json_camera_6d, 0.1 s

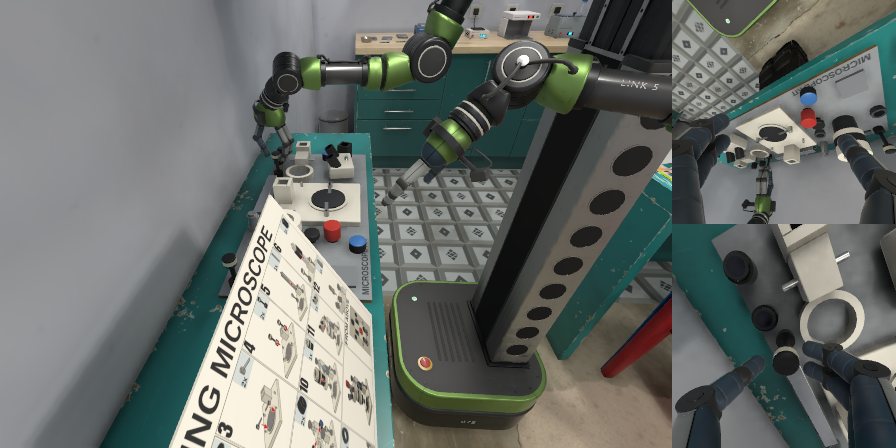R -180 -208 939, 2 78 62, 92 23 -31, 37, tips 0 -28 146, 12 27 146, -12 27 146. L 138 -75 605, -35 48 81, -68 47 -57, 109, tips 0 64 145, 12 -62 147, -12 -62 147. Base. Camera 1279, -2 -79 -62
{"right": {"position": [-0.180, -0.208, 0.939], "rotation": [0.386, -0.578, 0.719, 0.922, 0.229, -0.311], "gripper": 0.037, "thumb": [0.000, -0.028, 0.146], "index": [0.012, 0.027, 0.146], "middle": [-0.012, 0.027, 0.146]}, "left": {"position": [0.138, -0.075, 0.605], "rotation": [0.647, 0.745, -0.159, -0.677, 0.466, -0.569], "gripper": 0.109, "thumb": [0.000, 0.064, 0.145], "index": [0.012, -0.062, 0.147], "middle": [-0.012, -0.062, 0.147]}, "base": [0.000, 0.000, 0.000]}

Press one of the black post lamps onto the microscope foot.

{"right": {"position": [-0.180, -0.208, 0.939], "rotation": [0.386, -0.578, 0.719, 0.922, 0.229, -0.311], "gripper": 0.021, "thumb": [0.000, -0.018, 0.146], "index": [0.012, 0.017, 0.146], "middle": [-0.012, 0.017, 0.146]}, "left": {"position": [0.138, -0.075, 0.605], "rotation": [0.647, 0.745, -0.160, -0.677, 0.466, -0.569], "gripper": 0.109, "thumb": [0.000, 0.064, 0.145], "index": [0.012, -0.062, 0.147], "middle": [-0.012, -0.062, 0.147]}, "base": [0.000, 0.000, 0.000]}
